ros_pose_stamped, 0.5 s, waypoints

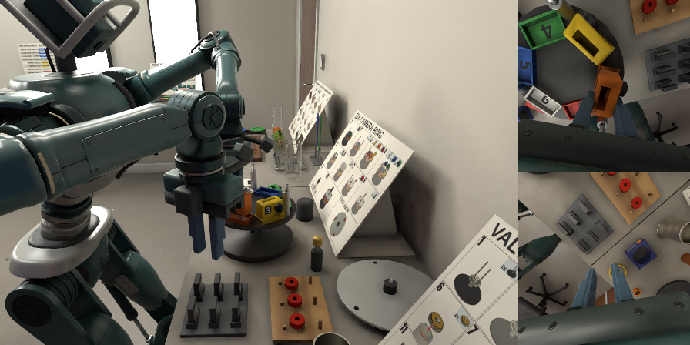R 347 -314 198, 0 0 -100, 87 -50 0, 24. L 369 -49 154, 0 0 -100, -50 -86 0, 29. Base. Camera 424 -774 505, 1 93 -37, 100 -2 -2
right_pose: {position: {x: 0.3465, y: -0.3142, z: 0.1983}, orientation: {x: -0.865, y: -0.501, z: 0.000, w: 0.001}}
right_gripper: {position: 0.0241}
left_pose: {position: {x: 0.3690, y: -0.0488, z: 0.1541}, orientation: {x: -0.965, y: 0.261, z: -0.001, w: 0.002}}
left_gripper: {position: 0.0291}
base: {forward: 0.0000, left: 0.0000, turn_left: 0.000}

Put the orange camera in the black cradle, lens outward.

right_pose: {position: {x: 0.3465, y: -0.3141, z: 0.1983}, orientation: {x: -0.865, y: -0.501, z: 0.000, w: 0.001}}
left_pose: {position: {x: 0.3683, y: -0.0490, z: 0.1353}, orientation: {x: -0.966, y: 0.257, z: -0.001, w: 0.002}}
left_gripper: {position: 0.0192}
base: {forward: -0.0002, left: -0.0001, turn_left: 0.000}
